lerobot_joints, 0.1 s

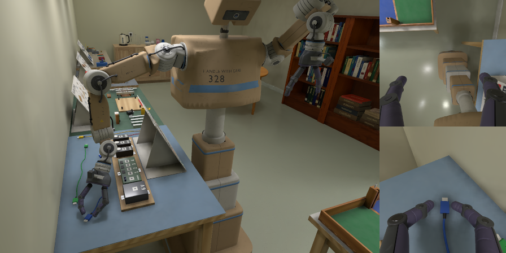R joints 47 76 -127 86 29 -33 -151, 297 -643 30, 60 -39 -70, -55 -83 0, 30, tips 0 -24 146, 0 23 147. L joints 137 11 -111 86 -84 46 -111, 380 152 450, 0 0 -100, 0 -100 0, 126, tips 0 75 146, 0 -74 147. Torso joints 629. Base. Camera 1049 -574 705, -84 34 -43, 36 93 4
{"right_j1.pos": 46.8, "right_j2.pos": 76.3, "right_j3.pos": -127.2, "right_j4.pos": 86.1, "right_j5.pos": 28.8, "right_j6.pos": -33.3, "right_j7.pos": -150.9, "right_grip.pos": 24, "right_thumb_x.pos": 0.0, "right_thumb_y.pos": -23.6, "right_thumb_z.pos": 145.8, "right_index_x.pos": 0.0, "right_index_y.pos": 22.7, "right_index_z.pos": 146.5, "left_j1.pos": 137.3, "left_j2.pos": 10.7, "left_j3.pos": -111.2, "left_j4.pos": 86.4, "left_j5.pos": -83.8, "left_j6.pos": 46.5, "left_j7.pos": -110.7, "left_grip.pos": 100, "left_thumb_x.pos": 0.0, "left_thumb_y.pos": 74.6, "left_thumb_z.pos": 146.0, "left_index_x.pos": 0.0, "left_index_y.pos": -74.1, "left_index_z.pos": 146.5, "t1.pos": 629.3, "forward.pos": 0.0, "left.pos": 0.0, "turn_left.pos": 0.0}

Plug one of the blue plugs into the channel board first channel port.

{"right_j1.pos": 45.6, "right_j2.pos": 75.2, "right_j3.pos": -127.4, "right_j4.pos": 83.4, "right_j5.pos": 29.4, "right_j6.pos": -32.1, "right_j7.pos": -149.4, "right_grip.pos": 24, "right_thumb_x.pos": 0.0, "right_thumb_y.pos": -23.8, "right_thumb_z.pos": 145.9, "right_index_x.pos": 0.0, "right_index_y.pos": 23.2, "right_index_z.pos": 146.4, "left_j1.pos": 137.3, "left_j2.pos": 10.7, "left_j3.pos": -111.2, "left_j4.pos": 86.4, "left_j5.pos": -83.8, "left_j6.pos": 46.5, "left_j7.pos": -110.7, "left_grip.pos": 100, "left_thumb_x.pos": 0.0, "left_thumb_y.pos": 74.6, "left_thumb_z.pos": 146.0, "left_index_x.pos": 0.0, "left_index_y.pos": -74.1, "left_index_z.pos": 146.5, "t1.pos": 629.3, "forward.pos": 0.0, "left.pos": 0.0, "turn_left.pos": 0.0}
